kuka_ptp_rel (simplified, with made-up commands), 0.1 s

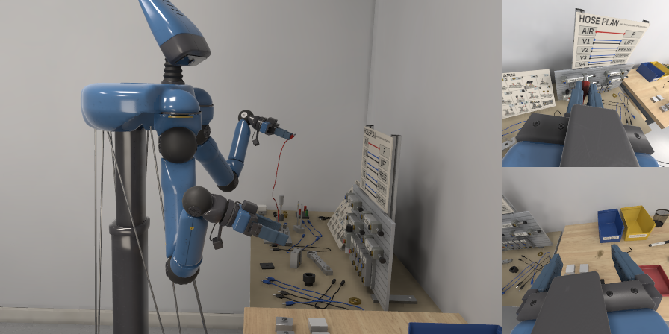R joints 72 9 139 69 -103 -33, 377 -468 402, 92 13 -38, 14 -99 0, 94. L joints 65 42 111 81 -106 -27, 461 532 545, 87 -39 -30, -41 -91 0, 14. Torso joints 725. Base. Camera 309 -1707 785, -1 99 -17, 100 1 3

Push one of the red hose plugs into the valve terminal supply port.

L: PTP_REL {A1 0.04, A2 -0.32, A3 0.12, A4 -0.03, A5 0.01, A6 -0.21}
L: GRIP(0.0)
